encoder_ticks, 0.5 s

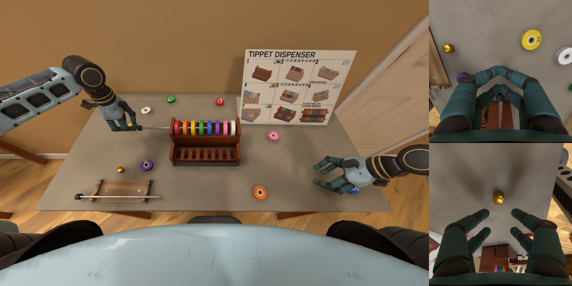R joints 106 123 -118 129 97 -73 -155, 285 -372 56, 15 39 -91, -94 35 0, 35, tips 19 -26 131, 19 25 131, -19 26 131, -19 -26 131. L joints 88 69 -90 103 89 -88 -145, 463 329 105, 0 0 -100, 100 -1 0, 0, tips 19 2 130, 19 -7 131, -19 -5 130, -19 5 130. Torso joints 705. Base. Head 0 58. Camera 121 0 540, 53 0 -85, 0 -100 0
3251,3451,705,3520,3146,1221,280,35,19,-26,131,19,25,131,-19,26,131,-19,-26,131,3047,2828,1020,3225,3058,1050,393,0,19,2,130,19,-7,131,-19,-5,130,-19,5,130,705,0,0,2048,2049,2709

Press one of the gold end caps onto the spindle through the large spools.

3251,3451,705,3520,3146,1221,280,35,19,-26,131,19,26,131,-19,25,131,-19,-25,131,3045,2810,1023,3230,3057,1048,417,0,19,-22,113,19,32,100,-19,33,100,-19,-33,100,705,0,0,2048,2049,2709
